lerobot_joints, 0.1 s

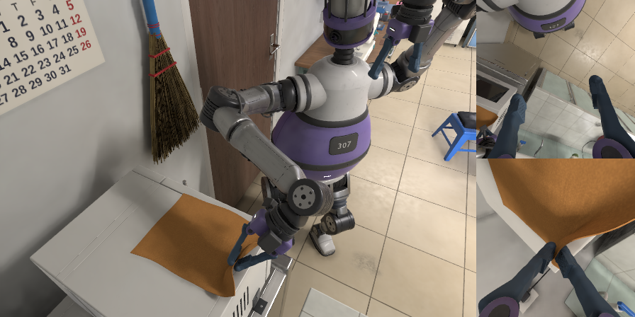R joints -55 139 51 73 -105 99 -125, 583 -516 1161, 4 -72 -69, 59 58 -56, 2. L joints 158 2 -106 70 -23 104 -113, 307 -28 1382, 0 0 -100, 0 100 0, 100. Torso joints 254. Camera 877 -572 1738, -71 16 -69, 25 97 -3
{"right_j1.pos": -55.5, "right_j2.pos": 138.6, "right_j3.pos": 50.9, "right_j4.pos": 73.0, "right_j5.pos": -105.4, "right_j6.pos": 98.9, "right_j7.pos": -124.9, "right_grip.pos": 2, "left_j1.pos": 157.5, "left_j2.pos": 1.8, "left_j3.pos": -105.7, "left_j4.pos": 70.0, "left_j5.pos": -22.8, "left_j6.pos": 104.1, "left_j7.pos": -112.8, "left_grip.pos": 100, "t1.pos": 254.3}

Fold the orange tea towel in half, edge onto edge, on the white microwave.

{"right_j1.pos": -52.1, "right_j2.pos": 135.5, "right_j3.pos": 49.9, "right_j4.pos": 76.0, "right_j5.pos": -103.9, "right_j6.pos": 96.4, "right_j7.pos": -123.4, "right_grip.pos": 0, "left_j1.pos": 157.5, "left_j2.pos": 1.8, "left_j3.pos": -105.7, "left_j4.pos": 70.0, "left_j5.pos": -22.8, "left_j6.pos": 104.1, "left_j7.pos": -112.9, "left_grip.pos": 100, "t1.pos": 254.4}
